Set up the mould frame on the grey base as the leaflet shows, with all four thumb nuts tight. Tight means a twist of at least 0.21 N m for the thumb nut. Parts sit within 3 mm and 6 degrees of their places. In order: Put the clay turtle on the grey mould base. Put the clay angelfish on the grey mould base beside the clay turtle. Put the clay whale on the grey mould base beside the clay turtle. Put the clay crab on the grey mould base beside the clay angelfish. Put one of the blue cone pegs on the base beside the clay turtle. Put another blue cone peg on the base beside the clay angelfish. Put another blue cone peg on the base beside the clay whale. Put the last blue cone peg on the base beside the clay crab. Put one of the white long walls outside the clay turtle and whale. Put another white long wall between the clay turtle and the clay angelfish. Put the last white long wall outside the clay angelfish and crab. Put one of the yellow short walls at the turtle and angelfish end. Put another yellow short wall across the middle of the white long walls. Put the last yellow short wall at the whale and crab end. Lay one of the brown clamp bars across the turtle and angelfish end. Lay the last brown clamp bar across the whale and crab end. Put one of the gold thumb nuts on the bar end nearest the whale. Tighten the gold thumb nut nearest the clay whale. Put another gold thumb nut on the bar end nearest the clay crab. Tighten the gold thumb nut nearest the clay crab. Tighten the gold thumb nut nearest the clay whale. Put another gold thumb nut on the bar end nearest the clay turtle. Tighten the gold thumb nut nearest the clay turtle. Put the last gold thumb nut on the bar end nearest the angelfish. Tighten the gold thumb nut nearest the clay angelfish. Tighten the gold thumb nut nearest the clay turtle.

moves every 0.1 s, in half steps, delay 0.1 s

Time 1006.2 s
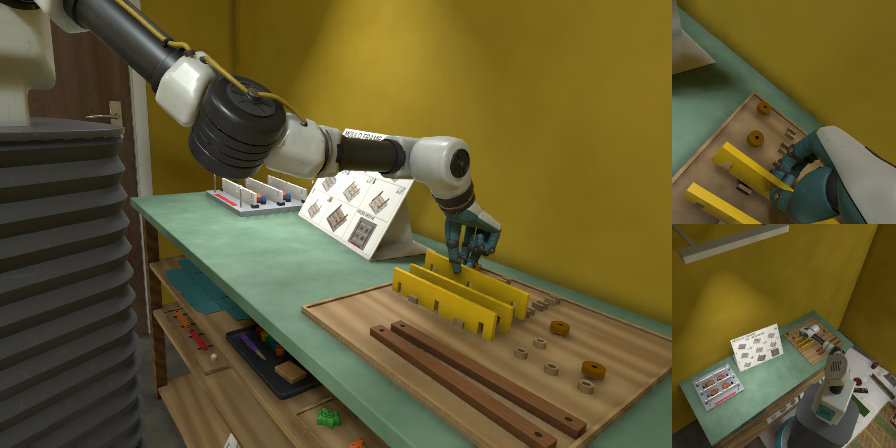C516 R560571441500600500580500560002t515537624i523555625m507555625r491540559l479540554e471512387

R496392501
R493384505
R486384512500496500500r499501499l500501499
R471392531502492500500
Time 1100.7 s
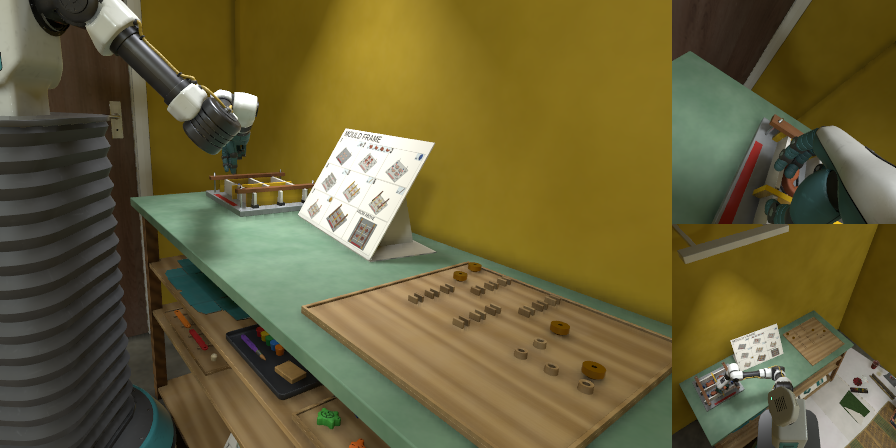C516 R419561599500600501453499589031t515524624i524570626m506570625r490540566l478539560e437520497

hold
hold
hold
R503502495
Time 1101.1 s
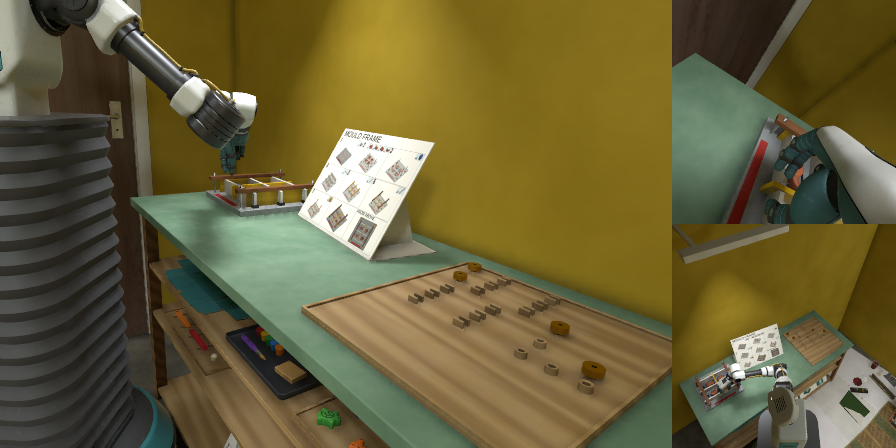C516 R419561598499600500454500589031t515524624i524570626m506570625r490540566l478539560e437519497

hold
Rt500498501i500503501m500498499
Rt499489502i498513502m499487491
Rt499477501i496524501m499476473
Rt500471499i494527498m500478460
Rt500475497i494521496m501489466
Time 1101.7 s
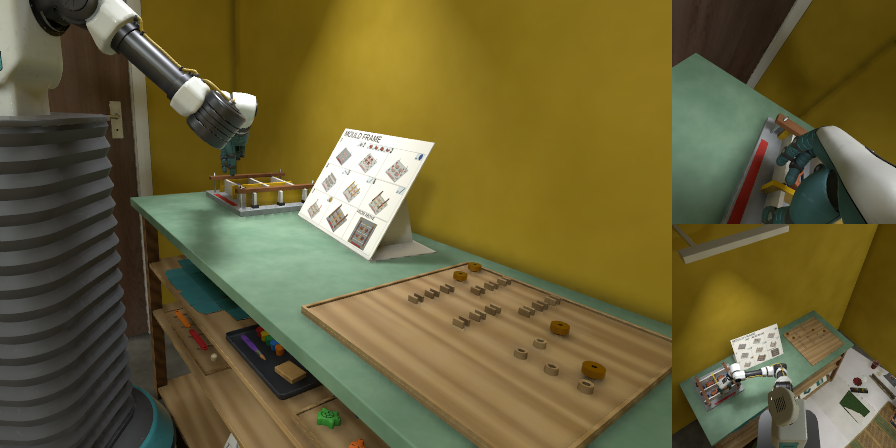C516 R419561598499600500454500589053t514502626i520594627m505546597r490540566l478539560e437519496

Rt501486497m501497480
Rm501498492
Rm500500495
Rt500499500i499501500
